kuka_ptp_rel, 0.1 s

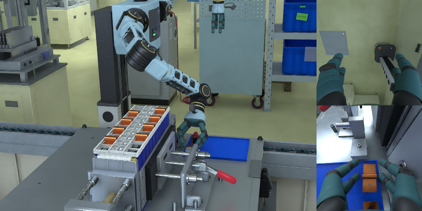R joints 59 66 -100 101 -143 93 56, 375 -486 41, -4 -73 -68, -100 6 0, 43, tips 18 -30 131, 19 29 131, -19 30 131, -19 -30 131. L joints -5 107 19 121 111 -92 125, 370 343 337, 0 0 -100, 0 -100 0, 112, tips 19 66 131, 19 -66 131, -19 -66 131, -19 66 131. Torso joints 822. Base. Camera 666 -2009 734, -25 91 -33, 97 25 -3

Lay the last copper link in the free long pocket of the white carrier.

R: PTP_REL {A1 -0.05, A2 -0.06, A3 -0.01, A4 -0.09, A5 -0.02, A6 -0.05, A7 0.03}
R: GRIP(20.2)
R: SET_thumb({thumb_x 0.0, thumb_y 3.5, thumb_z 0.0})
R: SET_index({index_x 0.0, index_y -3.4, index_z 0.0})
R: SET_middle({middle_x 0.0, middle_y -3.0, middle_z 0.0})
R: SET_ring({ring_x 0.0, ring_y 3.4, ring_z 0.0})
